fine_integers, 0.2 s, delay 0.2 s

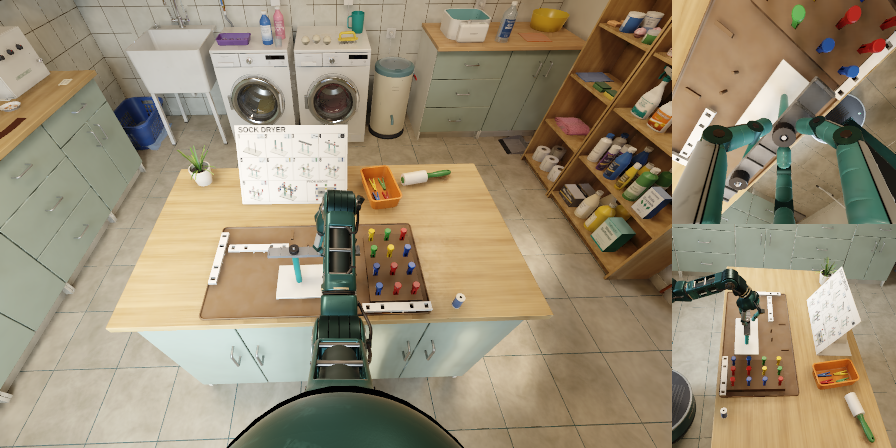R 617 54 1055, 0 0 -100, -96 -26 -1, 34, tips 0 -25 152, 22 13 152, -22 13 152. Base. Head 5 49. Camera 108 7 1735, 66 5 -75, 8 -100 0
61725,5422,105531,-24946,19035,-53,3381,0,-2507,15237,2168,1252,15247,-2209,1275,15236,0,0,0,796,8535

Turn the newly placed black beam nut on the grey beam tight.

61717,5428,105619,-27540,15157,62,3753,0,-2707,15237,2365,1319,15249,-2371,1338,15216,-2,0,0,806,8536
